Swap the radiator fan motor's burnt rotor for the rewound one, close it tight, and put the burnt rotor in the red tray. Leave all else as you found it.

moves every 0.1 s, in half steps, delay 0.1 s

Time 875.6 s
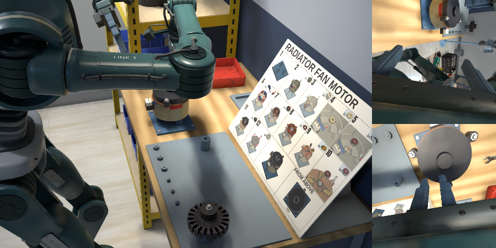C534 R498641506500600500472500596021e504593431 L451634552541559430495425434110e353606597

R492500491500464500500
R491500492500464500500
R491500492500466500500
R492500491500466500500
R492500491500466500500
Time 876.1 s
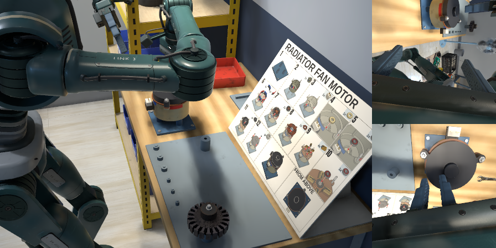C534 R495641503500600501443499582021e504593428 L451634552541559430495425434110e353606597

R491500492500466500500
R491500492500466500500
R491500492498466501500
R491500492498466501500
R491500492500466500500
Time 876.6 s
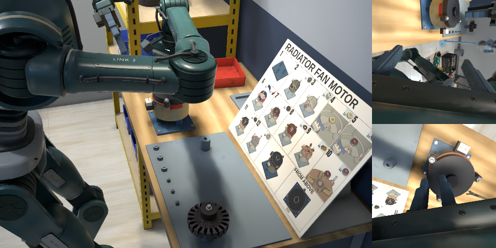C534 R493641501500600500419499559021e504592426 L451634552541559430495425434110e353606597

R492500491500466500500
R494500492500466500500
R494502492500466500500
R491502492500466500500
R490502490500466500500
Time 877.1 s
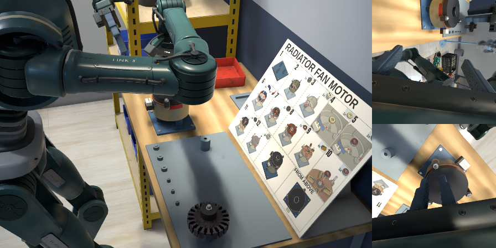C534 R491641499500600500405500530021e504592425 L451634552541559430495425434110e353606597

R492502491500466500500
R496504493500466500500
R495506494500466500500
R495508494500466500500
R496510495500468500500
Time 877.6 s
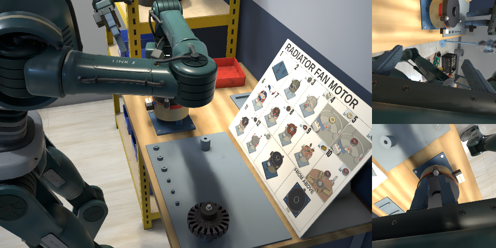C534 R489642496500600500400500498021e504593423 L451634552541559430495425434110e353606597

R496512498500472500500
R496510498500478500500
R499508498500484500500
R500506497500490500500
R499504498500494500500
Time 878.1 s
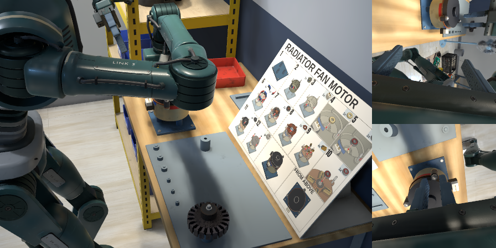C534 R488645495500600500403500475021e504594422 L451634552541559430495425434110e353606597

hold
R500500500
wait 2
R500502500
R500504500
R500506500
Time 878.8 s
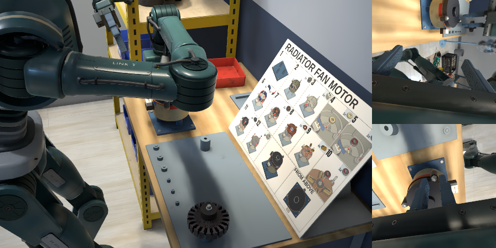C534 R488646495500600500404500472021e504594422 L451634552541559430495425434110e353606597

R500506500
R502506499
R503506500
hold
hold
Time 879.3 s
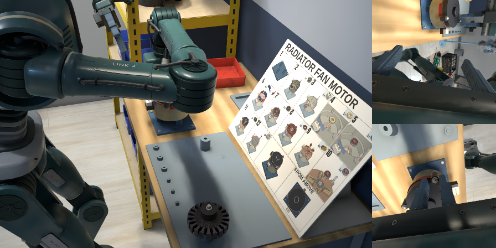C534 R488647495500600500404500472021e504595422 L451634552541559430495425434110e353606597

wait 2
R497504500
R497506500500500500503
R497506500
R498506501500500500497
R498508501
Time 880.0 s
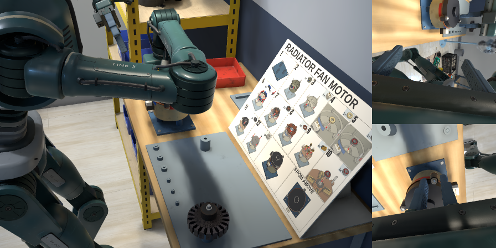C534 R488648495500600500404500472024e504595422 L451634552541559430495425434110e353606597

hold
R500502500
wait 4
R500500500500500500483
hold
hold
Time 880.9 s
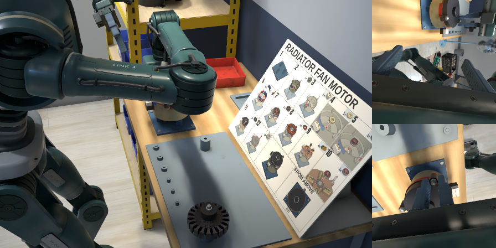C534 R488649495500600500404500472012e504596422 L451634552541559430495425434110e353606597

hold
hold
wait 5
R498500501500512500500
R498500501500526500500
R498500501500532500500
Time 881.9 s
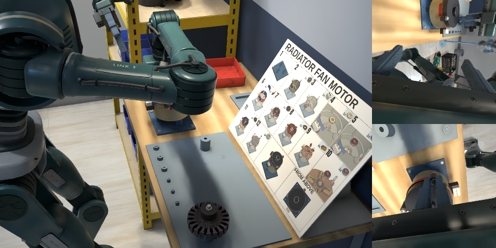C534 R488649495500600500402500478010e504596422 L451634552541559430495425434110e353606597

R498500501500532500500
R498500501501522502500
hold
hold
R499500498498500501515
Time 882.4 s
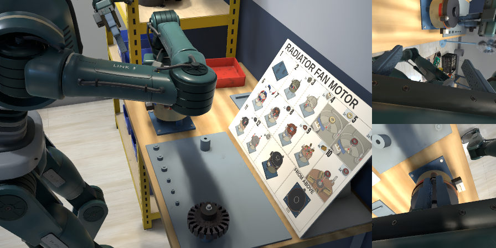C534 R488649496500600500400500496010e504597422 L451634552541559430495425434110e353606597

R499500498498500501511
hold
R501500502
hold
hold
hold
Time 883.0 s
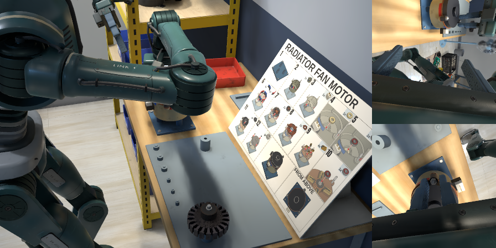C534 R488649496499600500400499496021e504597422 L451634552541559430495425434110e353606597

R500486500502496499500
R502472496502490499505
R505470481500480500500
R508476462498474501500
R512480451500470500500
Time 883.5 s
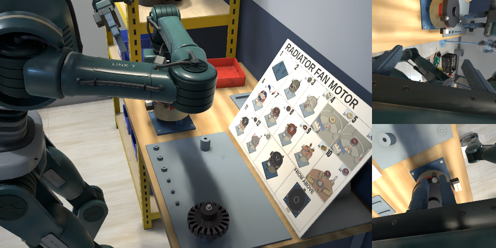C534 R488644493500600500401500485021e504594420 L451634552541559430495425434110e353606597

R513484450500468500508
R514486447500466500500
R512488446500466500505
R514490442498468501500
R516494440498468501500
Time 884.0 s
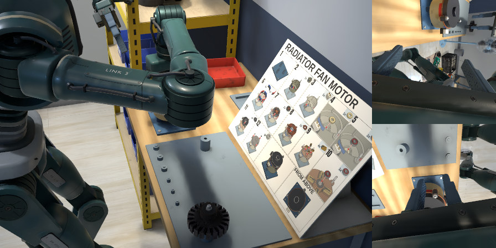C534 R492640479500600500410500456032e502592406 L451634552541559430495425434110e353606597

R514496442500468500500
R513496443500466500505
R514496442499466498500
R516496440499468498503
R516496440498468501500
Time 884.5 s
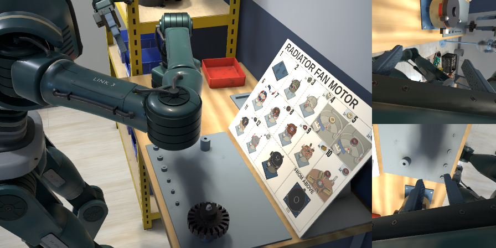C534 R496639463500600500428500431040e497591390 L451634552541559430495425434110e353606597

R515496439498468501500
R515498439500468500500
R519500438500466500505e460490445
R520500439500466500500
R522500438500468500500
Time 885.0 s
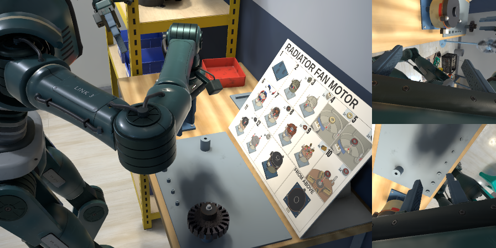C534 R501638446500600500452500412045e487590374 L451634552541559430495425434110e353607597

R519500438500468500500
R518500436497468500500
R516502435497468500500
R515504433500466500505
R514504432500466500500
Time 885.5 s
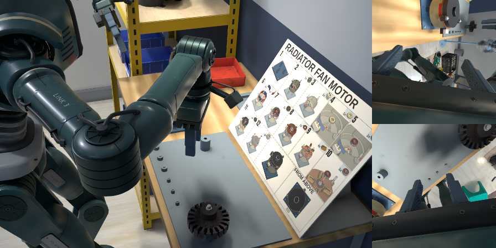C534 R506639429500600500480500402045e475589363 L451634552541559430495425434110e353607597

R515506430500466500503
R517512432500468500500
R517516432499468498500
R516518435499468498500
R517520439500468500500
